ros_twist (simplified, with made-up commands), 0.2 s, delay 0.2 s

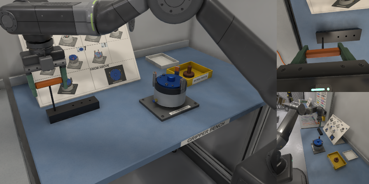R 608 475 115, 0 0 -100, -1 -100 0, 79. Base. Camera -38 579 459, 72 -48 -51, -55 -84 1

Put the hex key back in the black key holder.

twist: {linear: {x: 0.003, y: 0.003, z: -0.036}, angular: {x: 0.00, y: 0.00, z: 0.00}}
gripper: {position: 0.070}
cmd_vel: {linear: {x: 0.000, y: 0.000}, angular: {z: 0.00}}
